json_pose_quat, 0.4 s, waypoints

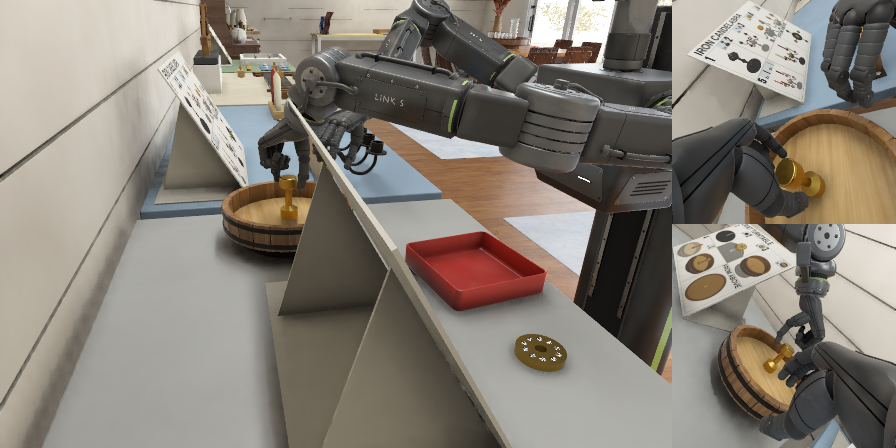R 549 -89 107, 27 21 -94, 74 58 34, 44, tips 13 11 105, 18 67 106, 4 67 105, -11 68 102, -23 70 92. L 656 -6 108, 0 0 -100, -58 82 0, 28, tips 13 -11 104, 13 -68 105, 5 -36 62, -8 -33 55, -18 -33 50. Base. Camera 758 753 366, -22 -89 -41, -97 23 1
{"right": {"position": [0.549, -0.089, 0.107], "rotation": [0.076, 0.431, 0.886, 0.154], "gripper": 0.044, "thumb": [0.013, 0.011, 0.105], "index": [0.018, 0.067, 0.106], "middle": [0.004, 0.067, 0.105], "ring": [-0.011, 0.068, 0.102], "little": [-0.023, 0.070, 0.092]}, "left": {"position": [0.656, -0.006, 0.108], "rotation": [0.000, 0.302, -0.953, 0.001], "gripper": 0.028, "thumb": [0.013, -0.011, 0.104], "index": [0.013, -0.068, 0.105], "middle": [0.005, -0.036, 0.062], "ring": [-0.008, -0.033, 0.055], "little": [-0.018, -0.033, 0.050]}, "base": [0.000, 0.000, 0.000]}

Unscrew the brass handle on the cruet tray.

{"right": {"thumb": [0.012, 0.011, 0.105], "index": [0.018, 0.068, 0.105], "middle": [0.004, 0.068, 0.105], "ring": [-0.010, 0.067, 0.102]}, "left": {"rotation": [0.000, 0.302, -0.953, 0.000], "gripper": 0.021, "thumb": [0.013, -0.016, 0.104], "index": [0.013, -0.063, 0.105], "ring": [-0.008, -0.034, 0.055], "little": [-0.017, -0.033, 0.049]}}
